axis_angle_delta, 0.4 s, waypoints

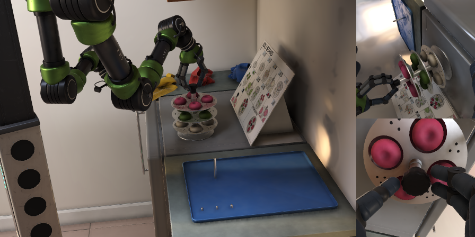R 538 121 1049, -1 -1 -100, -100 -6 1, 36, tips 0 -27 145, 12 26 147, -12 26 147. L 345 299 985, 18 -92 -35, 30 39 -87, 126, tips 0 75 145, 12 -74 147, -12 -74 147. Base. Camera -230 -1378 1704, 38 82 -42, 89 -45 -7

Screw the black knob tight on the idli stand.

right position: 0.0 0.0 0.0; rotation: 0.86 0.41 -0.31 0.2; gripper: 2.6; thumb: 0.0 0.5 0.0; index: 0.0 -0.5 0.0; middle: 0.0 -0.5 0.0
left position: 0.0 0.0 0.0; rotation: 0.39 -0.92 -0.03 0.1
base: 0.0 0.0 0.0
